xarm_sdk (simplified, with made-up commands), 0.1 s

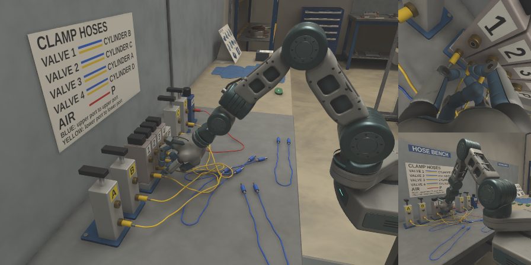R 700 84 58, 66 -3 -75, -4 -100 1, 3, tips 0 -11 158, 24 0 158, 0 10 157, 23 0 99. Base. Camera 407 831 606, 22 -86 -46, -97 -24 -1
arm.set_servo_cartesian([700.3, 84.4, 58.4, 179.6, -41.3, -2.1])
arm.set_gripper_position(13)
arm.move_thumb(0.0, -11.1, 157.7)
arm.move_index(24.2, 0.0, 157.7)
arm.move_middle(0.0, 10.4, 156.9)
arm.move_ring(23.4, 0.0, 98.7)
base.move(0.0, 0.0, 0.0)

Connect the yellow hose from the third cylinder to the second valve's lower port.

arm.set_servo_cartesian([706.7, 84.3, 59.9, 179.6, -42.2, -2.2])
arm.set_gripper_position(0)
arm.move_thumb(0.0, -2.8, 153.9)
arm.move_index(24.1, 0.0, 157.7)
arm.move_middle(0.0, -2.8, 149.6)
arm.move_ring(23.4, 0.0, 99.0)
